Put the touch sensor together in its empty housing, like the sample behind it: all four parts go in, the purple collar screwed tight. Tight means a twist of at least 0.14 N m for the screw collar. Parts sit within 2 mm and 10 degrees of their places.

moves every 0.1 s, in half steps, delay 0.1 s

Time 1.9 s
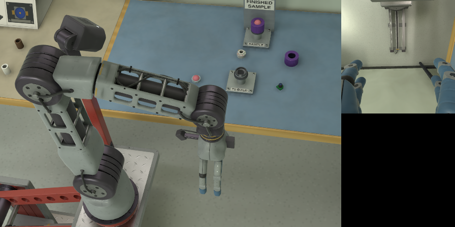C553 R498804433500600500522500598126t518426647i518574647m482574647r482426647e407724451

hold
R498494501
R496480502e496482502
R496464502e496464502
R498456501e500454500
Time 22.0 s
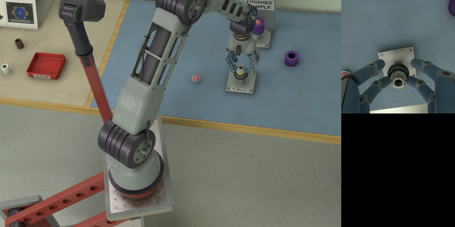C553 R526873578500600500593500463047t518469646i518531647m482522646r482478646e483745526

hold
hold
R500502500
R500504500
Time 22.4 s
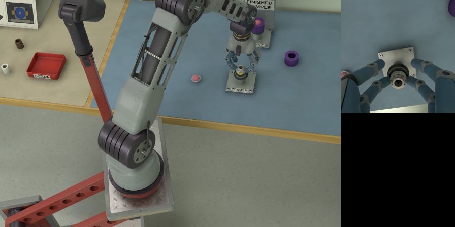C553 R526873578500600500593500463047t518469646i518531647m482522646r482478646e483744525

R500504500
hold
hold
Rm500509500r500491500
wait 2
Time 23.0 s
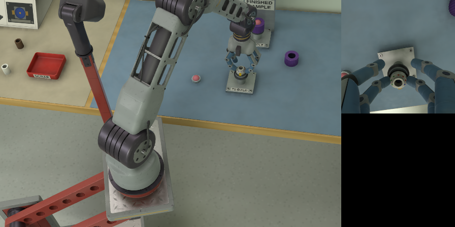C553 R526873578500600500593500463047t518469646i518531647m482523646r482477646e483745526

Rm500508500r500492500
Rm500504500r500496500
Rm500502501
Rm500499501r500500501
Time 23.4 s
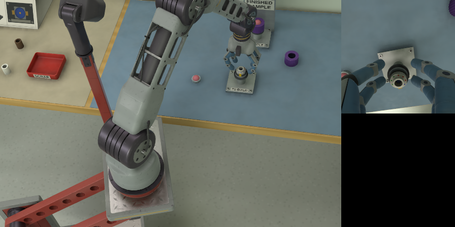C553 R526874578500600500593500463047t518469646i518531647m482533646r482467646e483745526

hold
Rm500499500
Rr500501500
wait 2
R496484502500498500500m500498500r500502500
R486468504500492500500
R460460508500476500500
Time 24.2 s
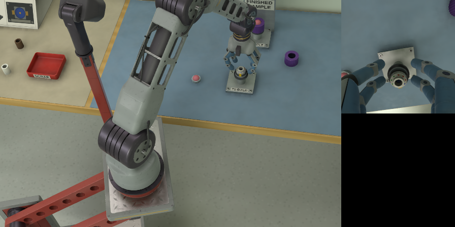C553 R526872578500600500593500464047t518469646i518531647m482532647r482467647e483744525

R434466512500458500500
R416484516500448500500
R409508516500444500500
R409524516500444500500
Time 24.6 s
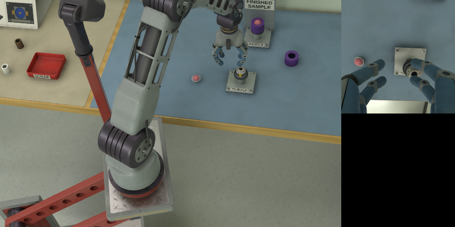C553 R513866580500600500599500490047t518469646i518531647m482531647r482469647e474738524

R409532516501444502500
R413540514499444503500
R417546513500448500500
R427548511500454500500
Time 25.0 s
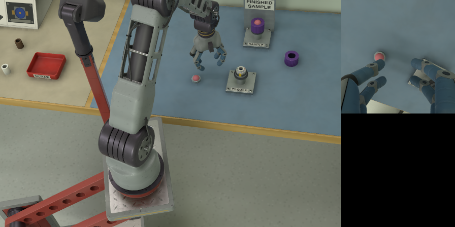C553 R494872583500600500595500531047t518469646i518531647m482531647r482469647e466738528

R440548507501462502500
R461540505501476502500
R479526502500488500500
R492514501
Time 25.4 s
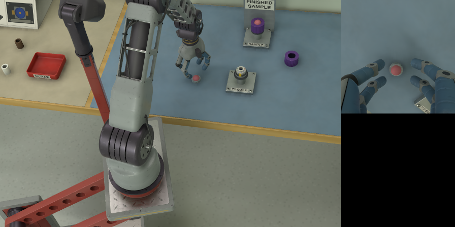C553 R481882585500600500583500556047t518469646i518531647m482531647r482469647e462742535

hold
hold
hold
R502518499497500499500
